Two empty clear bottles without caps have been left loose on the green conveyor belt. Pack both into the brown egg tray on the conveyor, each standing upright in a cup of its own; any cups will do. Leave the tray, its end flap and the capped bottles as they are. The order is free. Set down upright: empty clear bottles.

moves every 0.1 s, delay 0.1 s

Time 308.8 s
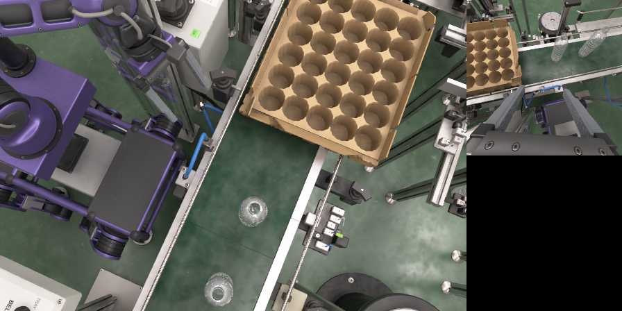C578 R475693319536588468435499424080e371617311

hold
R500500499
R501500496499501499500
R502499490498502498500
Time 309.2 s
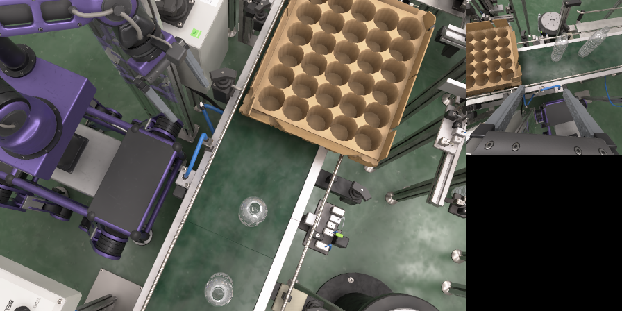C578 R475693319536588468435499424080e371617311

R503499483497503497500e500501491
R504499477496503496500e501502486
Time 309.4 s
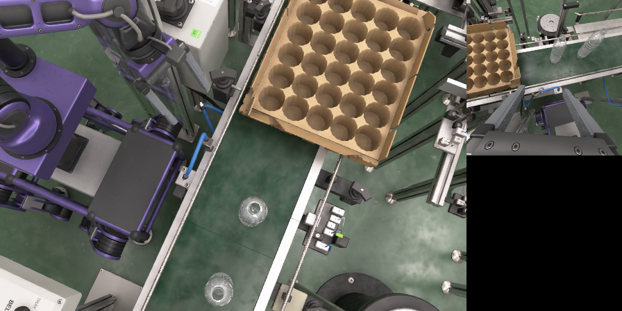C578 R475693317537586466434499425080e371617311

R506500473496504495500e501502485
R507502469495505494500e502503484
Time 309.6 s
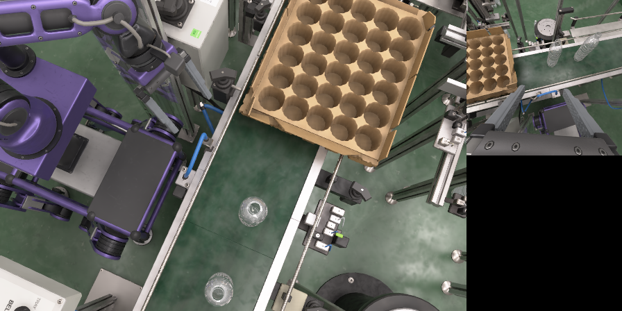C578 R476693312539584463432499427080e371617307

R508504466494504494500e504504482
R509507466494504494500e506505480
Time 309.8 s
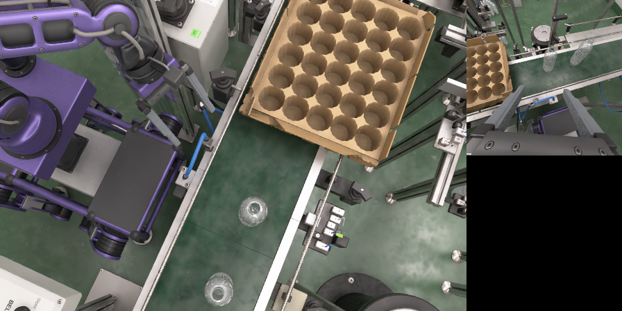C578 R478693305541581458429500430080e371618304

R511510466494504493500e509505478
R512514468494502493500e512506478
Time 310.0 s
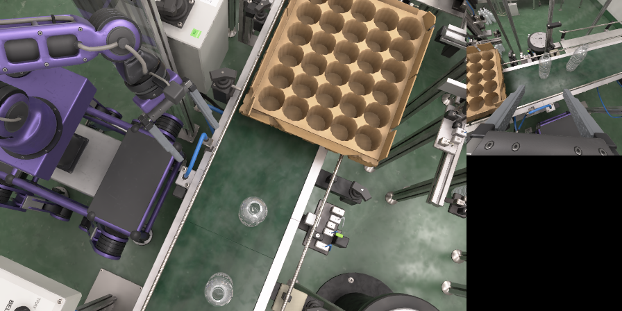C578 R480694297543577453427500432080e373619299

R513518471494501494500e515507478
R513522476494500495500e519508479
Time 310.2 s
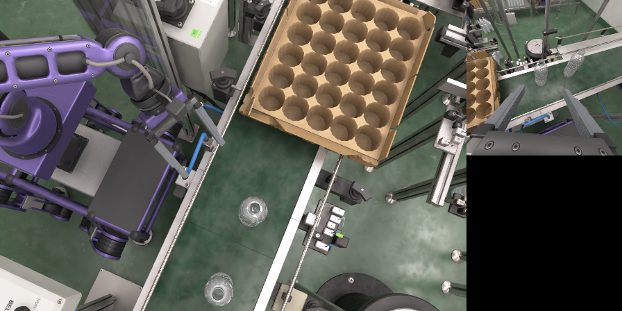C578 R482697290547573449426501433080e375620295

R513524482495499496500e520509481
R513527486496497496500e521509483
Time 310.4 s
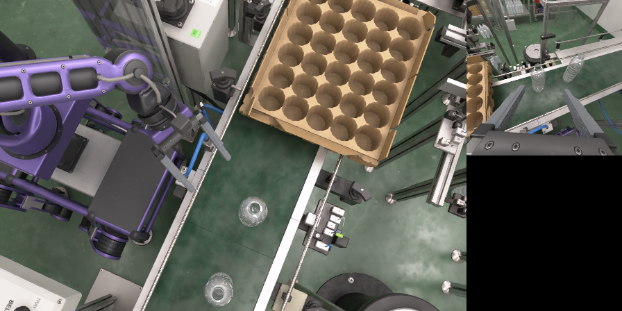C578 R485702284549568446426501433080e379622290

R512528491496496496500e521509486
R511528496497496497500
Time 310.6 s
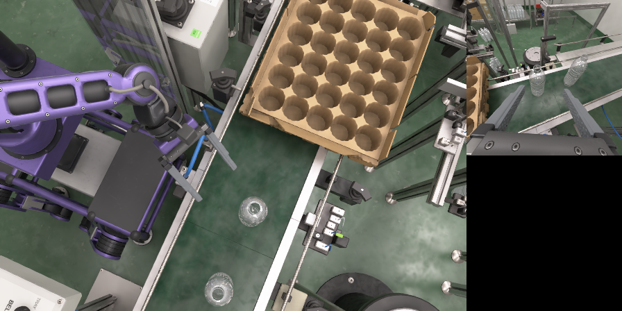C578 R488708281552565445427501432080e384624286

R509526499498496498500
R507524501498495499500e517507494
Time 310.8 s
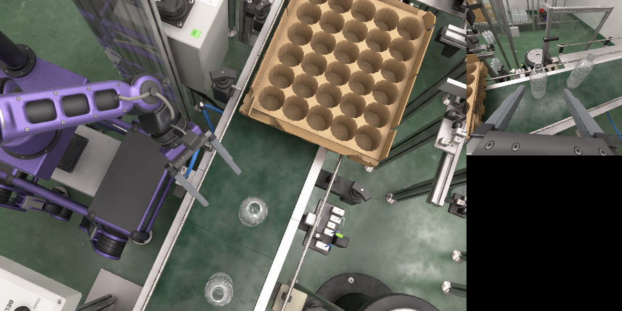C578 R491714280555563445429501429080e389626283

R505520502499496499500e515505497
R504515503499497499500e511504498
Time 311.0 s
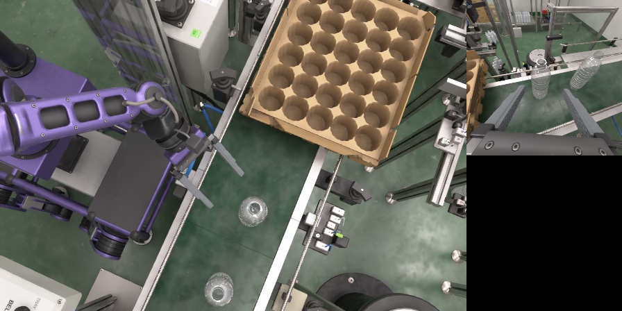C578 R493719280558561446432500427080e393628282

R502510502499498500500e507503498
R500505501e503501499
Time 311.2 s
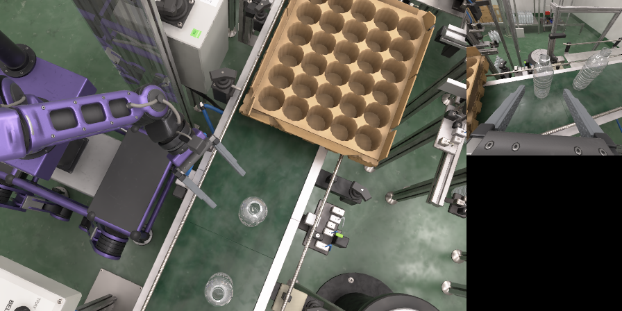C578 R494723281560560447434500425080e396629281

R500501500e501499500
hold
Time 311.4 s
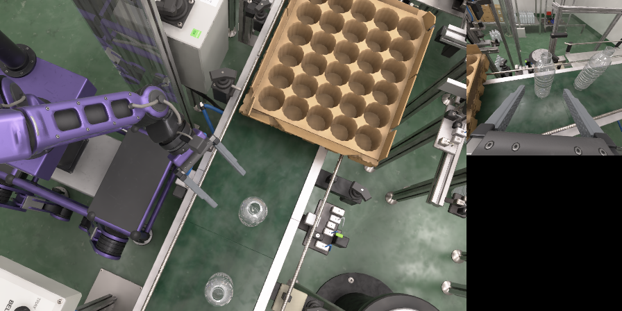C578 R494724281560560447434500425080e397629281

hold
R500500500
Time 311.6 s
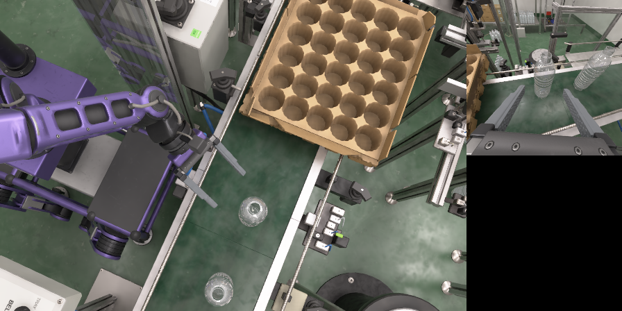C578 R494724281560560447434500425080e397629281

R504503497
R511509490
R518515484500499500500
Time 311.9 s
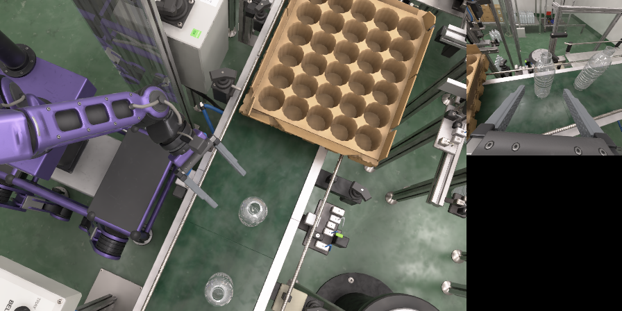C578 R494725280560560447434500425080e398630280

R523519481
R524520480
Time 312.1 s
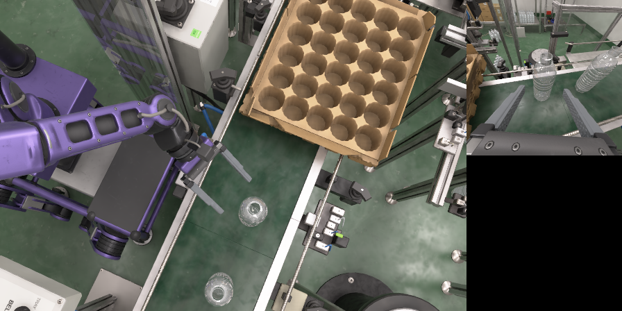C578 R498728277560560448434500425080e401633276

R523519481
R520515484
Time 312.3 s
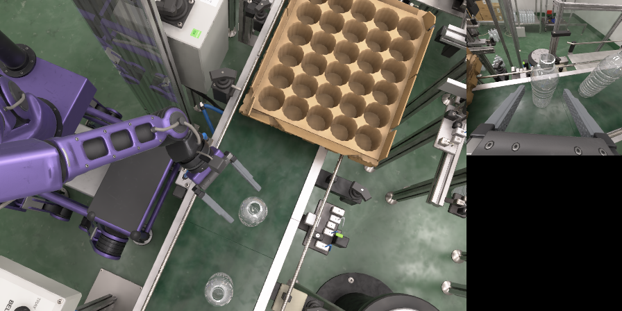C578 R504732272560561448435500424080e406639271

R515512487
R509507492
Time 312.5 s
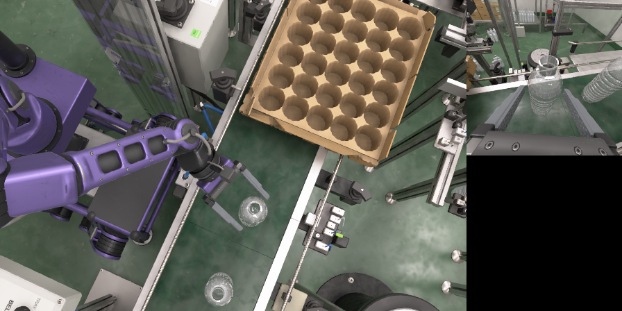C578 R509736269560561448435500424080e410643268

R504503497
hold
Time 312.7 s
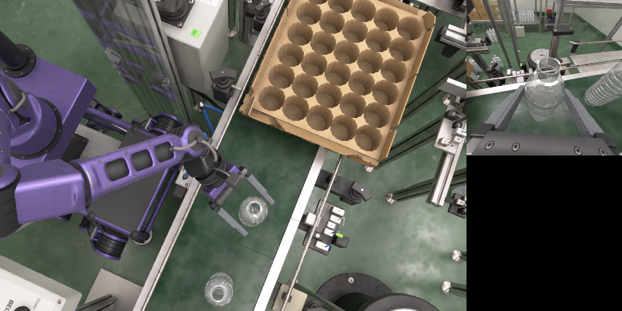C578 R511738267560561448435500424080e411646267

hold
R500500500500500500494
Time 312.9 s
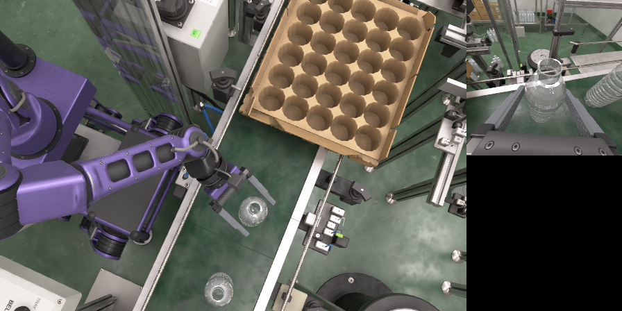C578 R511738266560560448435500424080e411646266

hold
R500500500500500500494
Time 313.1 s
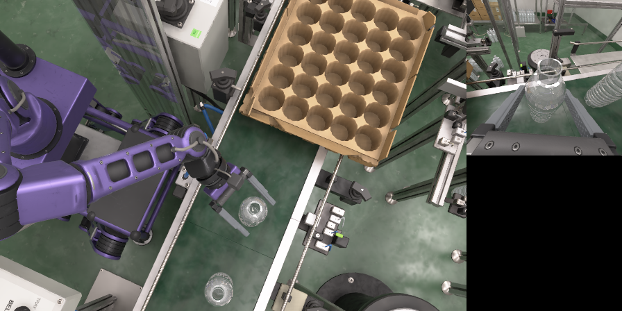C578 R511738266560560448435500424074e411646266

R500500500500500500494
hold
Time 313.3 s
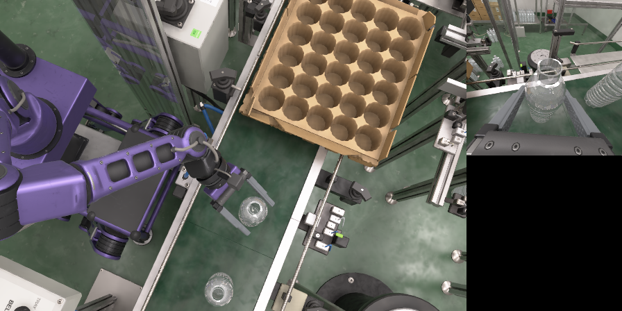C578 R511738266560560448435500424068e411646266

R500500500500500500494
hold
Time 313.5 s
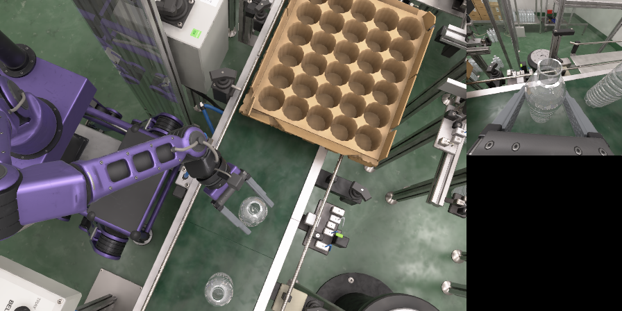C578 R511738266560560448435500424063e411646266

R500500500500500500494
hold
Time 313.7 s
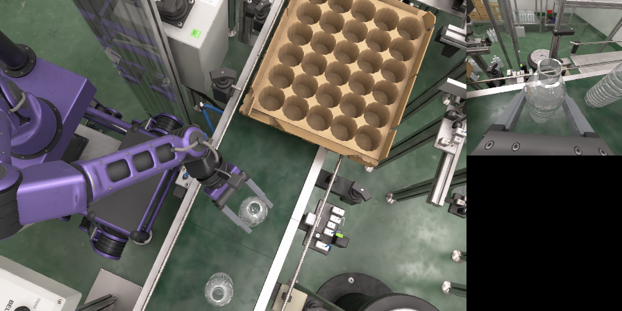C578 R511738266560560448435500424059e411646266

R500500500500500500494
hold
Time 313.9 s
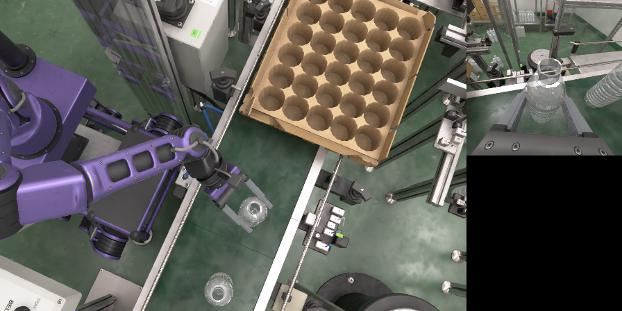C578 R511738266560560448435500424058e411646266

hold
hold
R500500500500500500494
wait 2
R500486500
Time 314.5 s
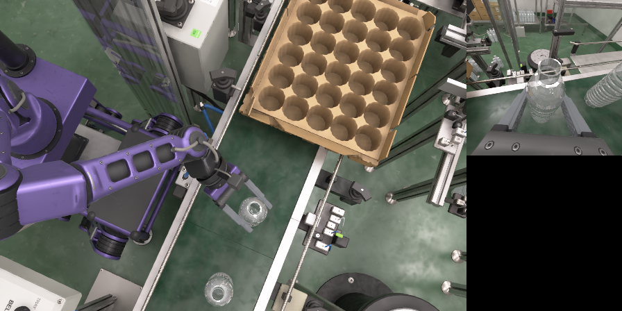C578 R511738266560560448435500424057e411646266

R501471501
R503460505500496500500e479475518
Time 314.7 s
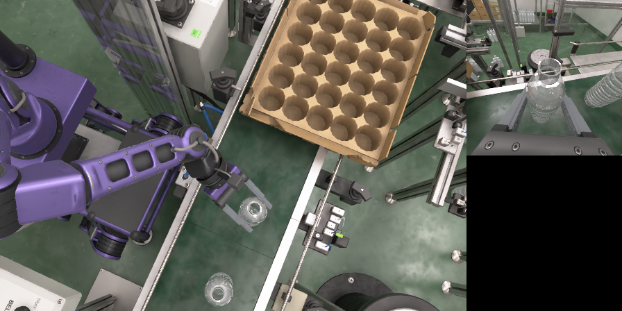C578 R511735266560560448435500424056e410644267

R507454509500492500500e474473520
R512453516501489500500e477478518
